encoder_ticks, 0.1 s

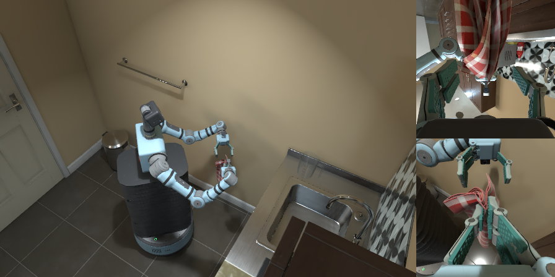R joints 45 32 91 93 -105 136, 453 -183 983, 14 85 -51, 98 -18 -2, 5. L joints 51 -10 64 76 -99 114, 470 -82 971, -17 -97 -18, 99 -17 0, 90. Torso joints 232. Camera 39 -1401 2523, 17 68 -71, 97 -23 0
2564,2407,3084,3109,852,3599,5,2624,1939,2776,2911,921,3343,90,232

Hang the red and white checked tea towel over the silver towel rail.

2564,2407,3084,3109,852,3601,4,2625,1940,2773,2911,920,3341,86,232
